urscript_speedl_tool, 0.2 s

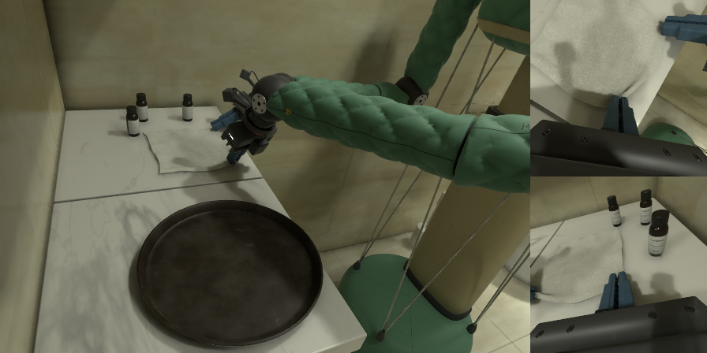R -77 420 849, -80 47 -38, -42 1 91, 4. L -17 420 692, -32 88 35, 73 -1 68, 4. Camera 437, 8 56 83, 99 -14 0

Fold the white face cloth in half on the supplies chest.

speedl(in_tool([0.087, 0.003, 0.018, -0.02, -0.42, -0.03]), a=5) # right
rq_move(249) # right
speedl(in_tool([0.044, -0.048, -0.056, -0.07, -0.05, -0.03]), a=5) # left
rq_move(253) # left
